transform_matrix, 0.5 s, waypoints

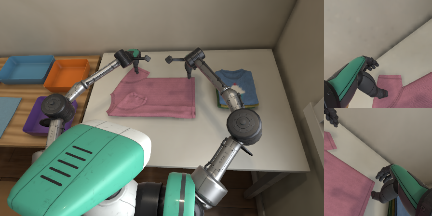R 730 -193 877, 0 1 -100, 100 7 0, 39, tips 15 20 124, 21 74 125, 4 74 125, -12 74 122, -28 76 109. L 796 83 852, 18 2 -98, -98 -6 -18, 80, tips 15 0 125, 21 -94 125, 4 -94 125, -12 -95 122, -28 -96 107. Base. Camera 31 -221 1642, 53 15 -84, 13 -99 -9
right matrix: -0.070 0.998 -0.004 0.730 0.998 0.070 0.006 -0.193 0.006 -0.004 -1.000 0.877; gripper: 0.039; thumb: 0.015 0.020 0.124; index: 0.021 0.074 0.125; middle: 0.004 0.074 0.125; ring: -0.012 0.074 0.122; little: -0.028 0.076 0.109
left matrix: 0.064 -0.982 0.178 0.796 -0.998 -0.063 0.015 0.083 -0.004 -0.179 -0.984 0.852; gripper: 0.080; thumb: 0.015 0.000 0.125; index: 0.021 -0.094 0.125; middle: 0.004 -0.094 0.125; ring: -0.012 -0.095 0.122; little: -0.028 -0.096 0.107
base: 0.000 0.000 0.000

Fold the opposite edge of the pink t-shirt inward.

right matrix: -0.070 0.998 -0.004 0.730 0.998 0.070 0.005 -0.193 0.006 -0.004 -1.000 0.877; thumb: 0.015 0.020 0.125; middle: 0.004 0.074 0.126; ring: -0.012 0.074 0.121; little: -0.028 0.077 0.109
left matrix: 0.064 -0.982 0.180 0.796 -0.998 -0.062 0.014 0.083 -0.002 -0.181 -0.984 0.853; gripper: 0.079; little: -0.028 -0.095 0.107
base: 0.032 0.000 0.000
